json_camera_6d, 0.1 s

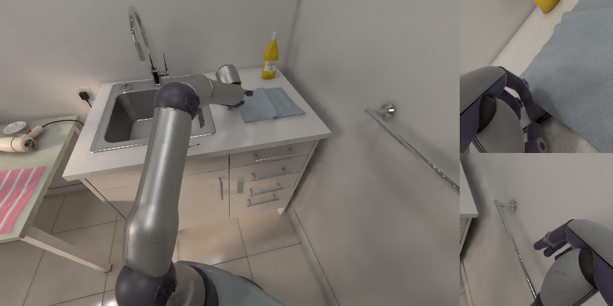R 409 0 289, 0 66 75, 62 -59 52, 106, tips 16 -12 136, 28 115 137, 5 116 138, -18 116 134. L 2 -217 909, -10 60 79, -12 78 -61, 0, tips 18 -41 113, 24 -58 113, 6 -32 87, -11 -28 76. Head 27 49. Camera 1442, 0 -66 -75
{"right": {"position": [0.409, 0.000, 0.289], "rotation": [-0.783, -0.467, 0.411, 0.622, -0.587, 0.518], "gripper": 0.106, "thumb": [0.016, -0.012, 0.136], "index": [0.028, 0.115, 0.137], "middle": [0.005, 0.116, 0.138], "ring": [-0.018, 0.116, 0.134]}, "left": {"position": [0.002, -0.217, 0.909], "rotation": [0.987, 0.162, 0.007, -0.124, 0.780, -0.613], "gripper": 0.000, "thumb": [0.018, -0.041, 0.113], "index": [0.024, -0.058, 0.113], "middle": [0.006, -0.032, 0.087], "ring": [-0.011, -0.028, 0.076]}, "head": [0.469, 0.848]}

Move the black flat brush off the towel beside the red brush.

{"right": {"position": [0.409, 0.000, 0.289], "rotation": [-0.783, -0.467, 0.411, 0.622, -0.587, 0.518], "gripper": 0.106, "thumb": [0.016, -0.012, 0.136], "index": [0.028, 0.115, 0.137], "middle": [0.006, 0.116, 0.138], "ring": [-0.018, 0.116, 0.134]}, "left": {"position": [-0.004, -0.219, 0.909], "rotation": [0.987, 0.163, 0.007, -0.124, 0.780, -0.613], "gripper": 0.000, "thumb": [0.018, -0.043, 0.112], "index": [0.024, -0.056, 0.112], "middle": [0.005, -0.032, 0.083], "ring": [-0.011, -0.028, 0.072]}, "head": [0.467, 0.849]}
